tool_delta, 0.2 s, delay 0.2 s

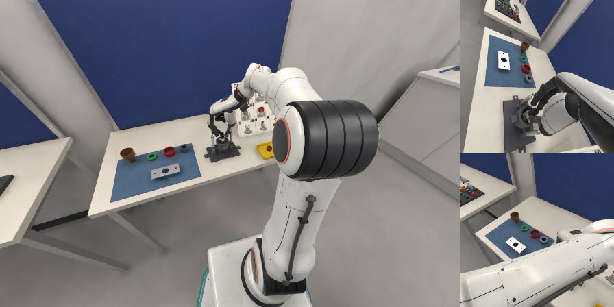R -40 459 588, 0 100 1, -95 -1 30, 24, tips 21 44 176, 33 89 178, 9 89 178, -14 57 94, -31 55 84. Camera 592, 0 72 70, 100 0 0

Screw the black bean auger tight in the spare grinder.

R500500500501501500493t500503500i500496500m500495500r500501500l500500500
